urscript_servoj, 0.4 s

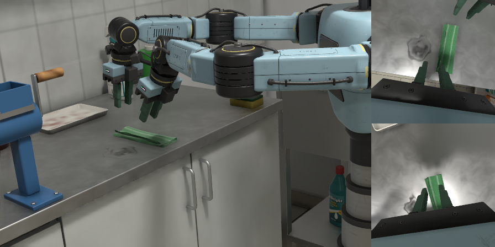R joints 90 32 -82 58 76 -93 -109, 616 -311 102, 13 -13 -98, -73 -69 -1, 28. L joints 91 -3 -90 68 77 -63 28, 538 -155 101, 35 -37 -86, -72 -69 0, 28. Torso joints 254. Camera 480 1250 527, -2 -95 -31, -100 5 -8
servoj([1.5685, 0.5591, -1.4395, 1.0096, 1.3276, -1.6172, -1.8965]) # right
rq_move(190) # right
servoj([1.5876, -0.0510, -1.5707, 1.1880, 1.3446, -1.0975, 0.4858]) # left
rq_move(190) # left
set_torso([0.254])

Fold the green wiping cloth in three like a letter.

servoj([1.5979, 0.6415, -1.4172, 1.1160, 1.3445, -1.6760, -1.8802]) # right
servoj([1.6215, 0.0146, -1.5372, 1.2600, 1.3708, -1.1428, 0.4814]) # left
